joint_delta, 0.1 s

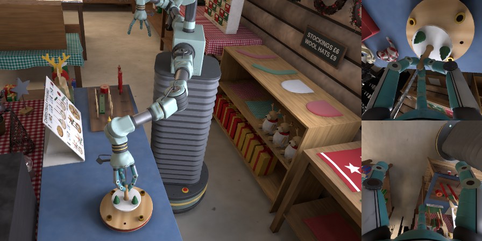R joints 124 77 -99 123 -120 135 88, 335 -388 340, 0 0 -100, 0 100 0, 142, tips 0 -82 147, 71 41 147, -71 41 147. L joints 79 89 -94 60 -135 91 -114, 250 836 149, -19 38 -90, 42 -80 -43, 10, tips 0 12 145, 12 -8 146, -11 -7 146. Torso joints 456. Base. Camera 124 1620 1066, -6 -81 -59, -99 0 10

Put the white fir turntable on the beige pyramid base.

Ri500500500m500500500 L497500498500504495503490t500486492i475512482m524513482 B500500500
